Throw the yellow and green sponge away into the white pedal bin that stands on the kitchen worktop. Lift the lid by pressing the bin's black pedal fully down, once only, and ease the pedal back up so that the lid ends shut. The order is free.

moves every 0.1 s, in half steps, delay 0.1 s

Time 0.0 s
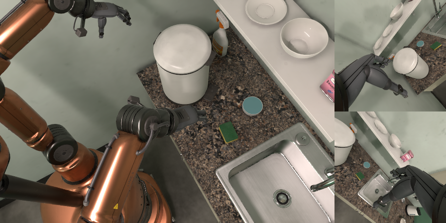C567 R495678312500600500588500547081t513490603i518589604m503589605r489590602e443647230 L441676394500600500412500453081t513510603i518411604m503411605r489410602e365648333

hold
Rt506503501i500503499m500501500
Rt531522501i501508497m500508499r500503499
Rt548548489i503520488m500519496r499511496
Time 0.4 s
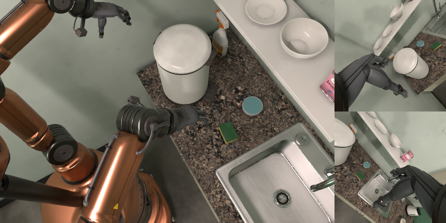C567 R495678312500600500588500547081t517492604i518591604m503590605r489590602e443647230 L441676394500600500412500453081t513510603i518411604m503411605r489410602e365648333

Rt542569472i504526481m500530487r497523487
Rt509574461i504523481m500528483r496526483
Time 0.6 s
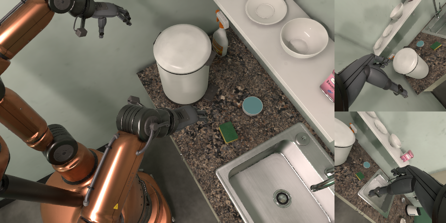C567 R495678312500600500588500547069t554521600i519602598m503604603r489598600e443647230 L441676394500600500412500453081t513510603i518411604m503411605r489410602e365648333

Rt488552470i502514487m500514490
Ri501504496m501508493
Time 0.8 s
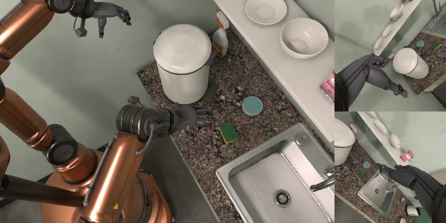C567 R495678312500600500588500547037t565570572i522615587m503623591r486616588e443647230 L441676394500600500412500453081t513510603i518411604m503411605r489410602e365648333

Rt489508497i499500501m500503497r500502497
Rt495496505i494479515m500482512r500492507
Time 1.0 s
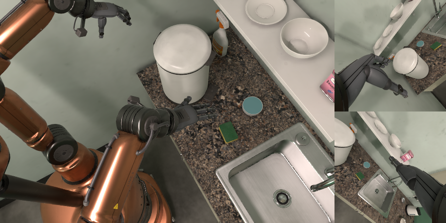C567 R495678312500600500588500547026t553584564i522617586m504626588r485620584e443647230 L441676394500600500412500453081t513510603i518411604m503411605r489410602e365648333

Rt493483509i492451522m500436514r502458518
Rt485471509i494434516m501416484r505424500
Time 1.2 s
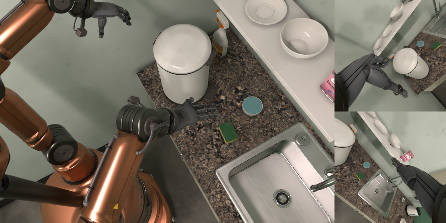C567 R495678312500600500588500547015t549582568i518605596m503614597r486614589e443647230 L441676394500600500412500453081t513510603i518411604m503411605r489410602e365648333

Rt475463500i498447505m502438463r506428467
Rt477471495i501472498m501474466r503459455
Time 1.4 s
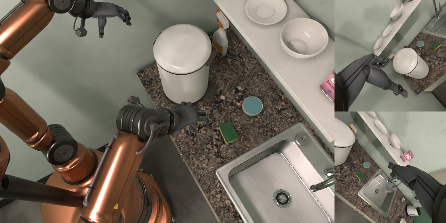C567 R495678312500600500588500547000t539564574i513561608m504549590r490557596e443647230 L441676394500600500412500453081t513510603i518411604m503411605r489410602e365648333

Rt484480494i500491498m501495486
Rt493491498i500496499m500498494
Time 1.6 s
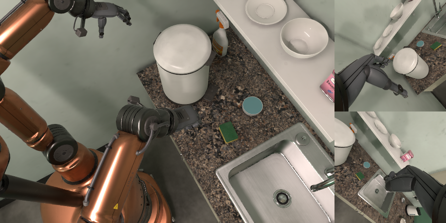C567 R495678312500600500588500547000t525544572i514544606m505538568r491534561e443647230 L441676394500600500412500453081t513510603i518411604m503411605r489410602e365648333

Rt496498497i500497499m500499495r500500497
R500502500t498499498 L500502500
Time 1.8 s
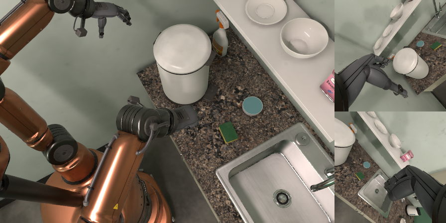C567 R495678312500600500588500547000t520538570i514542605m505537565r491533556e443647230 L441676394500600500412500453081t513510603i518411604m503411605r489410602e365648333

R500508500e500508500 L500508500e500508500
R500518500e500520500 L500518500e500520500
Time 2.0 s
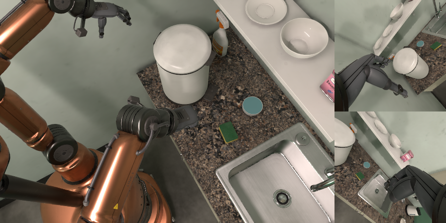C567 R495678312500600500588500547000t519538568i514541605m505536563r491534556e443647230 L441677394500600500412500453081t513510603i518411604m503411605r489410602e365648333

R500526500e500530500 L499526499e500530500
R500532500e500536500 L499532499e500536500
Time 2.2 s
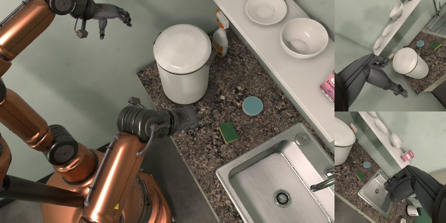C567 R495681312500600500588500547000t518538568i514541605m505536562r491534556e443650230 L441679394500600500412500453081t513510603i518411604m503411605r489410602e365651333

R499542499e500540500 L500540500e500540500
R499548499e500542497 L500548500e499542499
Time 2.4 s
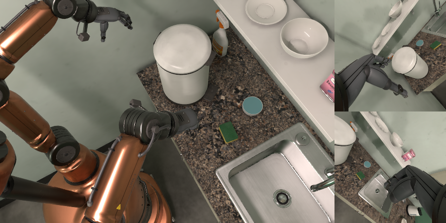C567 R495685312500600500588500547000t518537568i514541605m505536562r491534556e443655230 L441683394500600500412500453081t513510603i518411604m503411605r489410602e365656333

R500552500e500542497 L500554500e499542499
R500546500e500540500 L500546500e499540499
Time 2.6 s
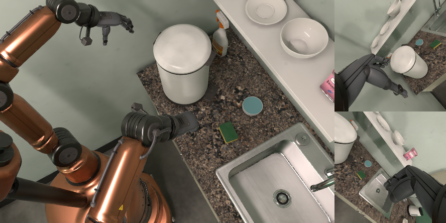C567 R494691312500600500588500547000t518537568i514541605m505536562r491534556e443659229 L441689394500600500412500453081t513510603i518411604m503411605r489410602e364660333

R500540500e500540500 L500540500e500540500
R500540500e500540500 L500540500e500540500
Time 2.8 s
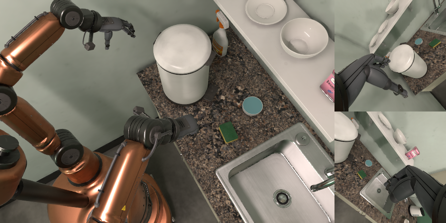C567 R494696312500600500588500547000t518537568i514541605m505536562r491534556e443664229 L441694394500600500412500453081t513510603i518411604m503411605r489410602e364665333

R501538499e500540500 L499538499e500540500
R499538499e500540500 L499538499e500540500
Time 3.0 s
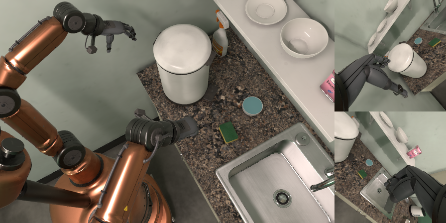C567 R495700312500600500588500547000t518537568i514541605m505536562r491534556e443668229 L441699394500600500412500453081t513510603i518411604m503411605r489410602e364669333

R499538499e500540500 L500538500e500540500
R500536500e500540500 L500536500e501540501
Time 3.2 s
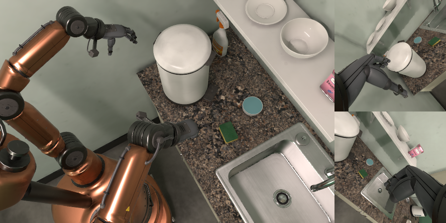C567 R494705312500600500588500547000t518537568i514541605m505536562r491534556e443673229 L441703394500600500412500453081t513510603i518411604m503411605r489410602e364674333

R500540500e500540500 L500540500e500540500
R500540500e500540500 L500540500e500540500
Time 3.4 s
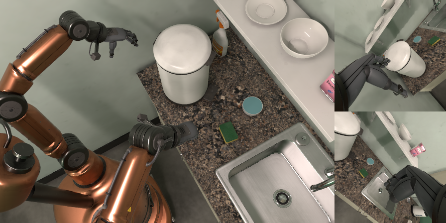C567 R495709312500600500588500547000t518537568i514541605m505536562r491534556e443677229 L441707394500600500412500453081t513510603i518411604m503411605r489410602e364678333

R500538500e500540500 L500538500e500540500
R499540499e500540500 L500540500e500540500
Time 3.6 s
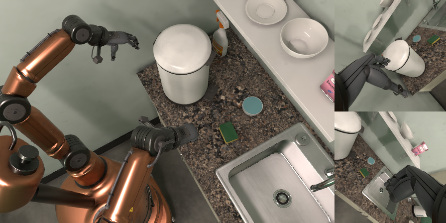C567 R495713312500600500588500547000t518537568i514541605m505536562r491534556e443681229 L441712394500600500412500453081t513510603i518411604m503411605r489410602e364682333

R499540499e500540500 L499540499e500542500
R500538500e500540500 L499538499e500540500
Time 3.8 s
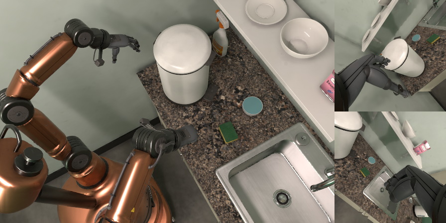C567 R494718312500600500588500547000t518537568i514541605m505536562r491534556e443686229 L441716394500600500412500453081t513510603i518411604m503411605r489410602e364687333

R500538500e500540500 L500538500e500540500
R500538500e500540500 L500538500e500540500
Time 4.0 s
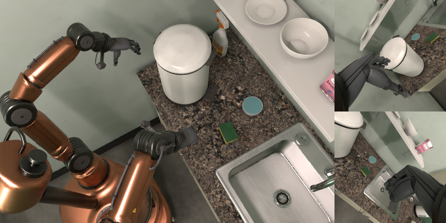C567 R494722312500600500588500547000t518537568i514541605m505536562r491534556e443690229 L441721394500600500412500453081t513510603i518411604m503411605r489410602e364691333

R500540500e500540500 L500540500e500540500
R500540500e500540500 L500538500e500540500
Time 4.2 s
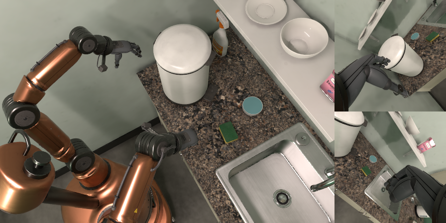C567 R494727312500600500588500547000t518537568i514541605m505536562r491534556e443695229 L441725394500600500412500453081t513510603i518411604m503411605r489410602e364696333

R500540500e500540500 L500540500e500540500
R500540500e500540500 L500540500e500540500
